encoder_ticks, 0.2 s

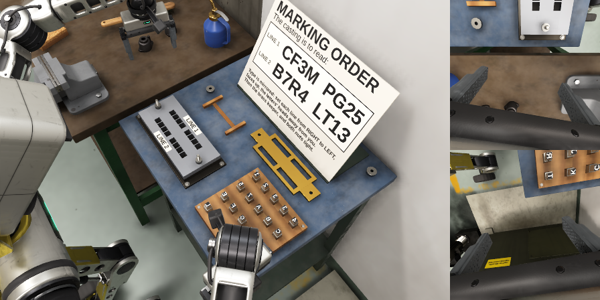R joints 130 69 -101 113 -66 109 -47, 348 -311 156, 0 1 -100, 100 6 0, 110. L joints 122 43 -109 66 -70 102 -82, 518 323 164, 0 0 -100, -97 23 0, 110. Torso joints 355. Base. Camera 239 -454 912, 29 45 -85, 82 -57 -2
3523,2837,901,3330,1297,3284,1509,110,3430,2532,812,2799,1247,3212,1118,110,355,0,0,2048

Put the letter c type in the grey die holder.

3505,2856,887,3310,1255,3274,1563,110,3430,2532,812,2798,1247,3212,1117,110,355,0,0,2048
